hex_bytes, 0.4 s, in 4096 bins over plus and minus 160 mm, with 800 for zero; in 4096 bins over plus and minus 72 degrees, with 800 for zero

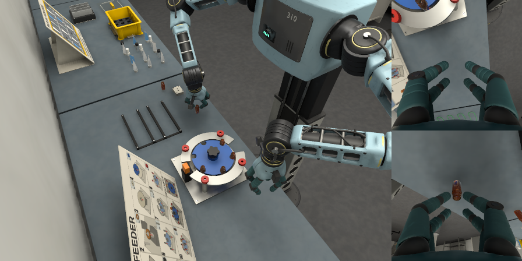R -5 852 903, 8 94 33, -97 -1 26, 21, tips 18 -18 131, 19 19 132, -19 19 131, -19 -19 131. L 188 722 407, 0 100 0, 98 0 21, 28, tips 19 22 131, 19 -22 132, -19 -22 131, -19 22 131. Base. Camera 1753, -1 76 65, 100 2 0

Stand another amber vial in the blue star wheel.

7FE805805800800800FFF80084F8018007B88018007C480080083C800800800800800800800BEC800800800800800800800800800800800800800800800
